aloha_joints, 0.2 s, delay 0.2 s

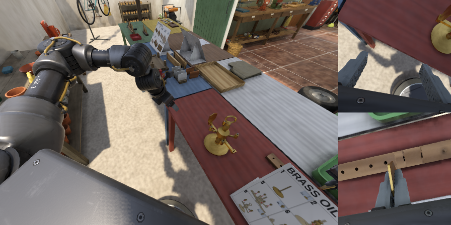R joints 98 70 -117 109 -68 -19 -8, 453 -529 158, 19 -19 -96, -71 -70 0, 3. L joints 94 40 -92 121 -69 -19 -43, 544 181 273, 42 -25 -87, -51 -86 0, 84. Torso joints 863. Base. Camera 124 27 716, 62 24 -75, 36 -93 0
[1.645, 0.705, -1.603, 2.105, -1.213, -0.327, -0.758, 0.76, 1.709, 1.228, -2.042, 1.897, -1.193, -0.328, -0.140, 0.02, 0.863, 0.000, 0.000, 0.000]

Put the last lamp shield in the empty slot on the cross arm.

[1.651, 0.707, -1.601, 2.107, -1.216, -0.319, -0.756, 0.76, 1.833, 0.979, -2.044, 1.900, -1.316, -0.208, 0.117, 0.00, 0.859, 0.000, 0.000, 0.000]
